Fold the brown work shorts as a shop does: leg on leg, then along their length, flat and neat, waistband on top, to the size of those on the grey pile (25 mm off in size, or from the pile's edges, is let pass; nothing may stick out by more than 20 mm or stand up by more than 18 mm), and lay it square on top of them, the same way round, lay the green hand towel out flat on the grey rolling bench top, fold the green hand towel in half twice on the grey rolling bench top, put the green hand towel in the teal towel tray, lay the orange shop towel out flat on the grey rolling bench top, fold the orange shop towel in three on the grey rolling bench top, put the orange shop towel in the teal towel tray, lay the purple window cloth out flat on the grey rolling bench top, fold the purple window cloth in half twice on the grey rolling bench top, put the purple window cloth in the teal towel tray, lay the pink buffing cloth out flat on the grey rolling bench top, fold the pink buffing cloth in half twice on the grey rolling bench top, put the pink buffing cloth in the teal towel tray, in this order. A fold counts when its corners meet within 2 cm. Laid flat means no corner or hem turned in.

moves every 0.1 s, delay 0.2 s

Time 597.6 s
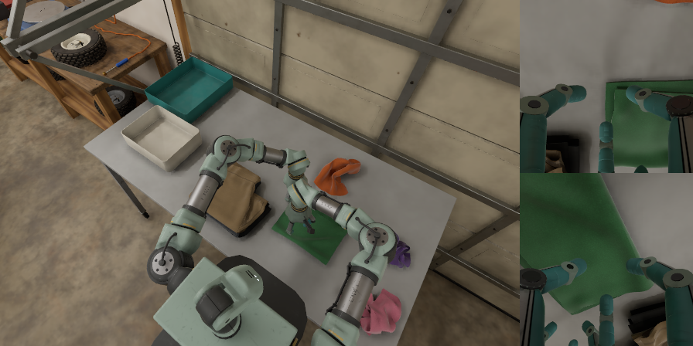C557 R534769369503600499401503514053t500465647i530517647m470517647e577691319 L538773404505600501599495486054t500535647i530482646m470483647e472684389

R471503509500520499500 L498498492500520500500
R475504507500520499500 L499498493499520500500
R480505506500520499500 L499499495499520500500
R484507504501519499500 L499500496499519501500
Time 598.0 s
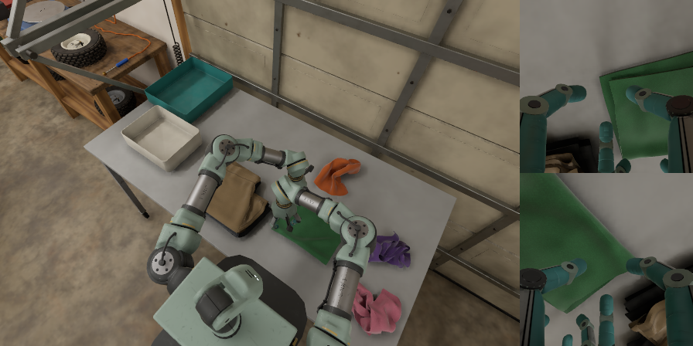C557 R523770373504600498408505539053t500465647i530517647m470517647e567694325 L537772402506600499592494462054t500535647i530482646m470483647e471684390

R490512502501515500500 L499506497500515501500
R495517501501511500500 L499513497500511501500
R498522499501506501500 L499519498
R499521499 L500521498500503500500
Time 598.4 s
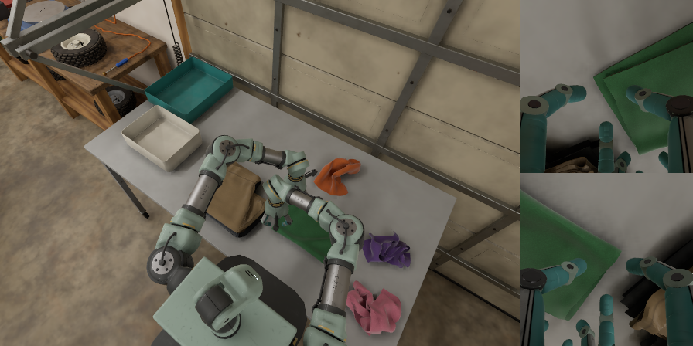C557 R518774374504600498417505555053t500465647i530517647m470517647e563696326 L537774401504600497583495445054t500535647i530482646m470483647e471684390

R499514498 L500514499
hold
L500499499501500500500
hold
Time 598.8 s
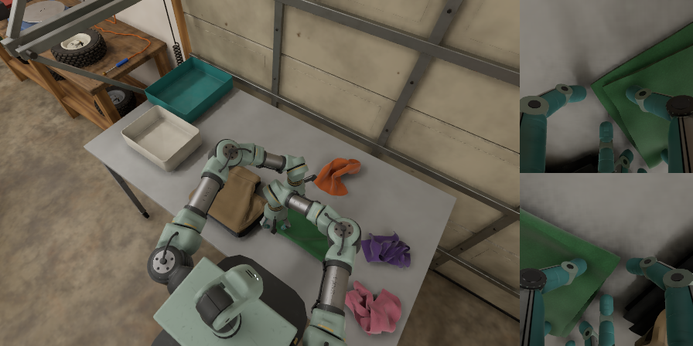C557 R518781375504600498419504558053t500465647i530517647m470517647e562702326 L537781401504600496581495442054t500535647i530482646m470483647e473689390

hold
hold
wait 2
R501498498
hold
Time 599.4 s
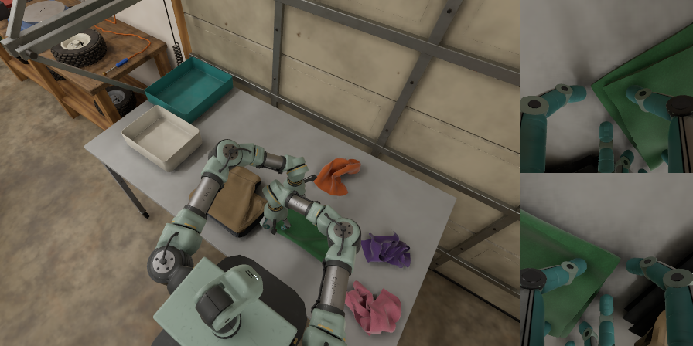C557 R518781374504600498419504558053t500465647i530517647m470517647e562702326 L537781401504600497581495442054t500535647i530482646m470483647e473689390

Lt500499500
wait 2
R501500499 L499499498
R501501499 L499500498
R500502498 L500501498
R500502498 L500502498
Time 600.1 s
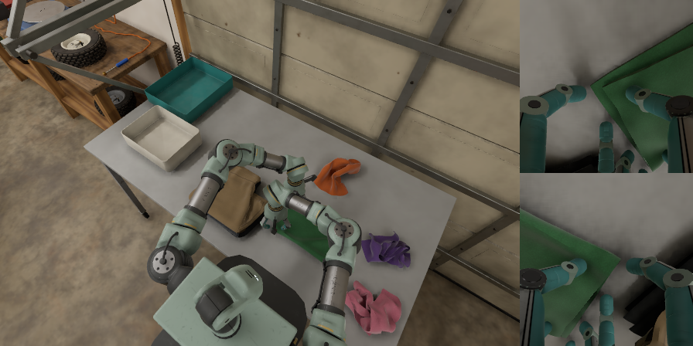C557 R518781374504600498419504558053t500465647i530517647m470517647e563702326 L537781401504600497581495442053t500534647i530482646m470483647e473689390

R500502498 L500502498
L500502499t500501500
hold
R500501499
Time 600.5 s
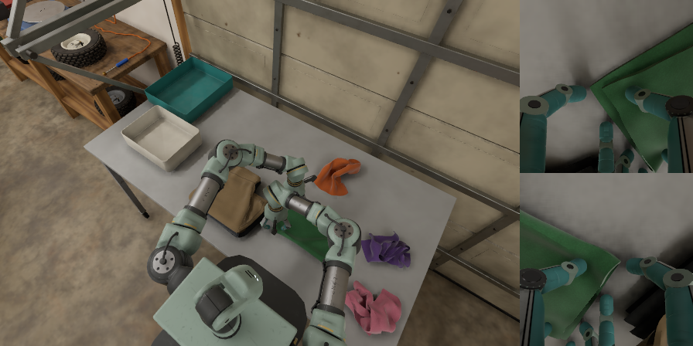C557 R518782374504600498419504558053t500466646i530517647m470517647e562703326 L537781401504600497581495442053t500534646i530482646m470483647e473690390

hold
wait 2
Rt500504501i495497500m504497500 Lt500496500i496502500m505503500
Rt500504500
Rt500505500i495497500m505497500 Lt500496500i496502500
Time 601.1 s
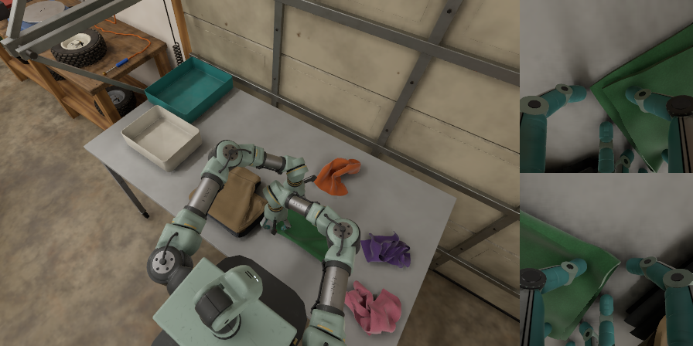C557 R518782374504600498419505558053t500466646i530517647m470517647e562703326 L537782401504600497581495442053t500534646i530482646m470483647e473690390

Rt500506500i495497500m505497500 Lt500496500i496503500m505503500
Ri495497500m505497500 Lt500496500m505503500
Rt500505500i495497500m505497500 Lt500496500i496502500
Rt500505500i495497500m505497500 Lt500496500i496502500m505503499
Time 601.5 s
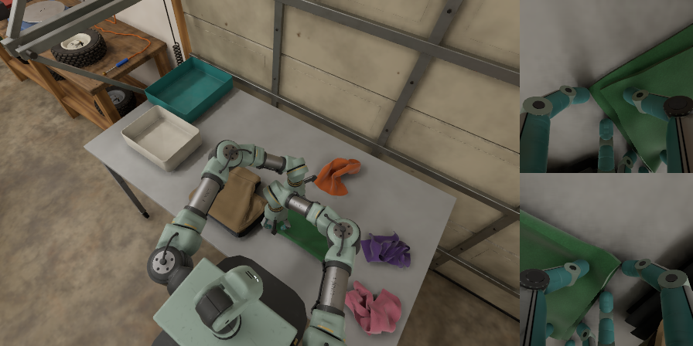C557 R518782374504600498419505558041t500470647i524514647m476514647e562703326 L537782401504600497581495442042t500530646i525485646m476486647e473690390

R499500499t500506500i495497500m505497500 Lt500496500i496502500m505503499
Ri495497500m505497500 Lt500496500i496502500m505503500
Rt500506500i495497500m505497500 Lt500496500i496503500
Rt500506500i495497500m505497500 L498502499t500496500i496503500m504502500
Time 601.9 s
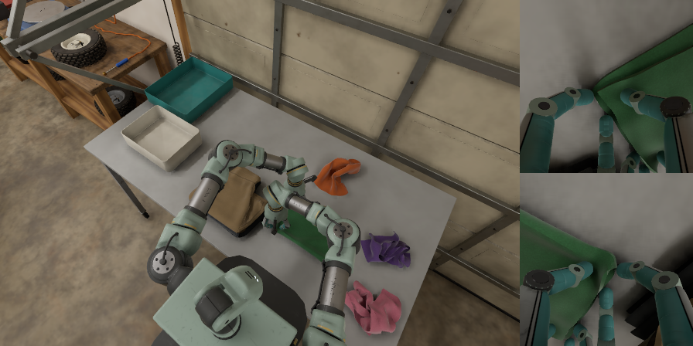C557 R518781374504600498419505558029t500475647i518510647m481511647e562703326 L537781401505600497581495442033t500527646i521488646m481489646e473690390

R500501498t500506500i495497500m505497500 Lt500496500i496503500m505503500
Rt500504499i494497499m506497499 L498501499t500495500i496502500
R500501499t500500499i494496499m506497499 Lt500498500i496502500m505503499
Ri494496499m506497499 Lt500501500i496502500m506504499
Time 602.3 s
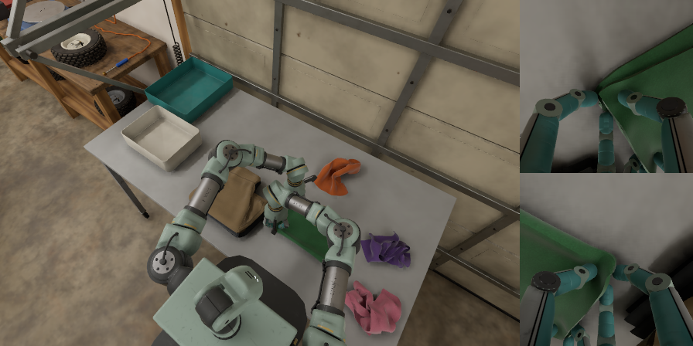C557 R518781374504600498419505558018t500480647i513508648m486508648e562703326 L537781401505600497581494442025t500523647i516491646m485491647e473690390

Rt500499500i495496499m505497499 L499502499i496502500m505503499
Ri494496500m505497500 Li496503500m505503500
Rt500499500i494496499m504497500 Li496503500m505503499
Ri494496499m504497500 Li496503500m505503499
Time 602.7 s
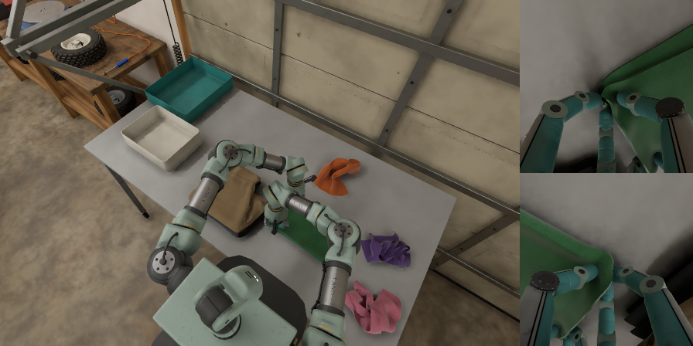C557 R518781374504600498419504558011t500479646i508505647m492505647e562703326 L537781401504600497581495442017t500523646i512493647m489494647e473690390

Ri493496498m505497499 L499501498i496502500m506503499
Rm506497499 Li495502500m505503500
Rt500502500i493496496m506498497 Li495503500m505503500
Rt500506498i489494493m510495494 Li495503499m506504499
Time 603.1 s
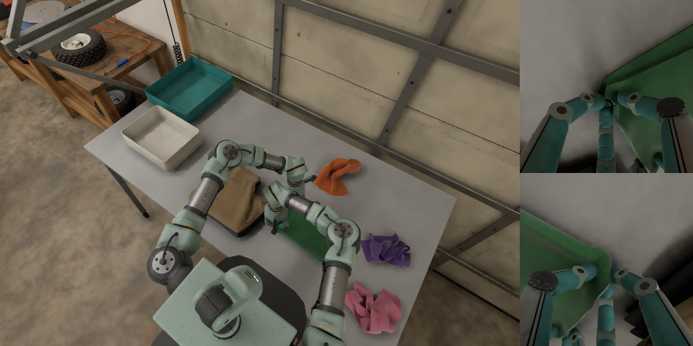C557 R518781374504600498419504558007t500478646i505503649m494502648e562703326 L537781401504600497581495442011t500524646i508496647m493496647e473690390

Rt500508497i487493491m512494492 Li494503499
Lt500499500i496502498m505503497
Lt500495498i492504495m509505494
Lt500491497i488506492m513507491
Lm513507492
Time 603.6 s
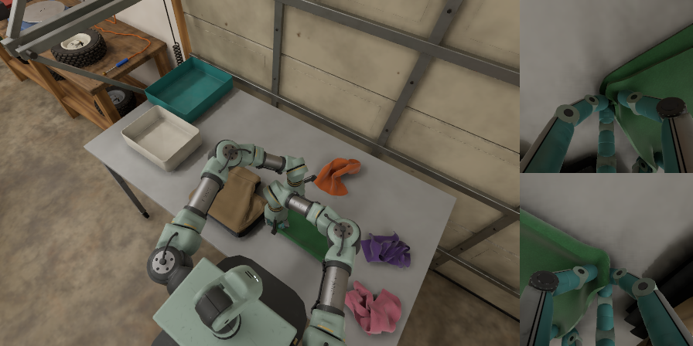C557 R518781374504600498419504558004t500480645i505501647m495500647e562703326 L537781401504600497581495442008t500524646i506498648m495498648e473690390

L500501499
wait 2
R501496497t500508498i486493492m513495493 L501497498t500494498i487505493m514506492
R503491495m513495492 L503493497501500501500t500493498
R505485494i486493491 L506486495
R508481492501500501500t500508497 L510481493501500502500i487505492
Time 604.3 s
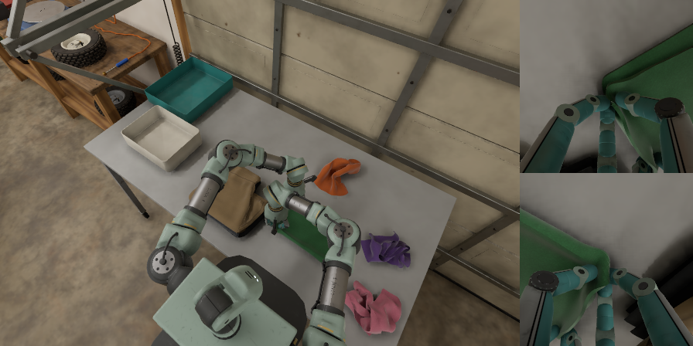C557 R518781374504600498419504558004t500480646i505501648m495500647e563702326 L537781401504600497581495442004t500520645i505499647m496499647e473689390

R512477490502501502500i485493491 L513477490502500502500i487506492m515507491
R515476489502501503500 L516477488503500503500
R517477487502500503500 L517478486503500504500
R517478486502500503500 L518480486503500504500t500494497i486506492
